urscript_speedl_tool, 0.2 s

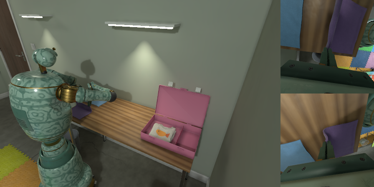R -490 801 1272, -26 97 0, -51 -14 -85, 3. L -647 800 1364, 14 97 -22, -50 -13 -85, 3. Base. Camera 877, 0 47 89, 100 -1 0

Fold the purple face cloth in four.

speedl(in_tool([-0.009, 0.176, -0.032, -0.19, -0.01, 0.05]), a=5) # right
rq_move(255) # right
speedl(in_tool([0.010, 0.170, -0.043, -0.19, 0.02, -0.05]), a=5) # left
rq_move(255) # left
set_base([0.000, 0.000, 0.00])
